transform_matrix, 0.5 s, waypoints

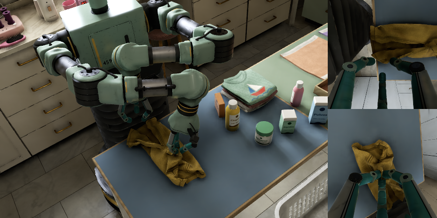R 530 24 903, 5 -33 -94, -66 -72 21, 2, tips 0 -11 144, 8 3 143, -7 3 143. L 346 -37 930, 1 -9 -100, 79 61 -5, 39, tips 0 28 147, 24 -14 147, -24 -14 147. Base. Camera 1124 -199 1704, -68 23 -70, 43 89 -12
right matrix: 0.746 -0.664 0.047 0.530 -0.617 -0.716 -0.327 0.024 0.251 0.215 -0.944 0.903; gripper: 0.002; thumb: 0.000 -0.011 0.144; index: 0.008 0.003 0.143; middle: -0.007 0.003 0.143
left matrix: -0.615 0.789 0.010 0.346 0.785 0.613 -0.086 -0.037 -0.074 -0.045 -0.996 0.930; gripper: 0.039; thumb: 0.000 0.028 0.147; index: 0.024 -0.014 0.147; middle: -0.024 -0.014 0.147
base: 0.000 0.000 0.000

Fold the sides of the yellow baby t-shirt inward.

right matrix: 0.750 -0.661 0.033 0.536 -0.641 -0.738 -0.211 -0.002 0.164 0.137 -0.977 0.928; gripper: 0.006; thumb: 0.000 0.004 0.135; index: -0.012 -0.007 0.129; middle: 0.013 -0.007 0.129
left gripper: 0.040
